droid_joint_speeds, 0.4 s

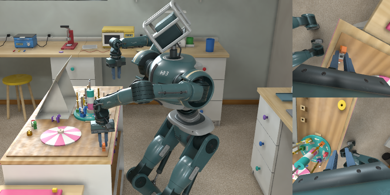R joints 75 143 -65 138 -70 92 -93, 123 -461 198, 0 0 -100, -100 -1 0, 24. L joints 103 8 -120 94 103 -62 151, 422 -6 39, 0 -1 -100, 95 -31 0, 15. Torso joints 307. Base. Camera 1003 1372 887, -47 -80 -38, -86 51 0

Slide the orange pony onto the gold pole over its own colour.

[0.00, 0.00, 0.00, 0.00, 0.00, 0.00, 0.00, 0.78, 0.01, 0.04, 0.07, 0.03, -0.01, -0.08, -0.43, 0.94, 0.000, 0.000, 0.000, 0.000]
